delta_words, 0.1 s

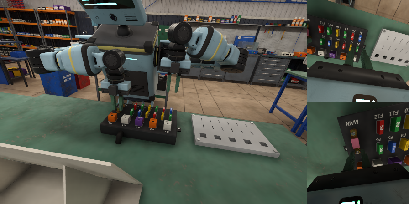R -141 298 533, 0 100 0, 99 0 -12, 20. L 91 200 538, 0 100 0, 99 0 -17, 21. Base. Camera 371, 2 44 90, 100 -6 0

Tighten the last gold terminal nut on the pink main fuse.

R right 3 ccw 20 L tipaway 0 close 1 B500500500
